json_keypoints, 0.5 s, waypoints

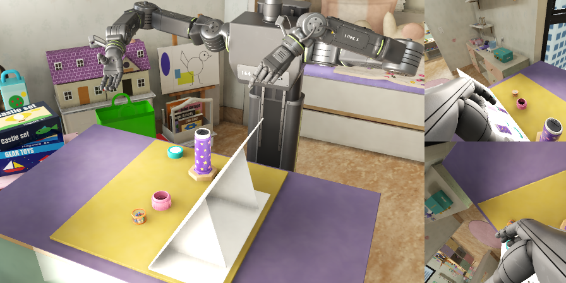R 527 -396 352, 92 30 24, 20 14 -97, 81, tips 13 -10 103, 18 89 104, 3 90 105, -11 90 102, -24 88 86. L 464 83 382, -11 -49 -87, -98 20 1, 38, tips 12 -5 104, 13 -74 105, 5 -37 62, -9 -34 55, -19 -33 49. Base. Camera 1560 408 868, -79 -33 -52, -39 92 0
{"right": {"points": [416.6, -432.7, 323.2, 517.1, -403.3, 400.4, 537.5, -389.0, 302.9], "thumb": [12.6, -10.3, 103.3], "index": [17.7, 89.1, 104.2], "middle": [3.3, 89.6, 105.2], "ring": [-10.5, 90.0, 102.1], "little": [-23.6, 87.9, 85.7]}, "left": {"points": [477.2, 141.3, 485.8, 436.0, 88.5, 382.2, 492.5, 76.9, 381.7], "thumb": [12.2, -4.9, 104.5], "index": [12.9, -73.7, 105.3], "middle": [5.2, -36.6, 62.2], "ring": [-8.7, -34.3, 55.5], "little": [-18.6, -33.4, 49.4]}, "base": [0.0, 0.0, 0.000]}

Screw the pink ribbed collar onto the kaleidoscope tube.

{"right": {"points": [472.4, -406.6, 302.4, 568.5, -454.9, 375.6, 599.9, -382.8, 313.0], "index": [17.8, 89.0, 104.3], "middle": [3.3, 89.5, 105.3], "ring": [-10.6, 89.9, 102.2], "little": [-23.6, 87.8, 85.8]}, "left": {"points": [477.6, 145.5, 490.5, 436.0, 92.9, 386.8, 492.6, 81.2, 386.2], "thumb": [12.6, -4.3, 104.5], "index": [12.9, -74.1, 105.3], "middle": [5.2, -36.8, 61.8], "ring": [-8.7, -34.3, 55.6], "little": [-18.4, -33.4, 49.4]}, "base": [-0.1, 0.0, 0.000]}
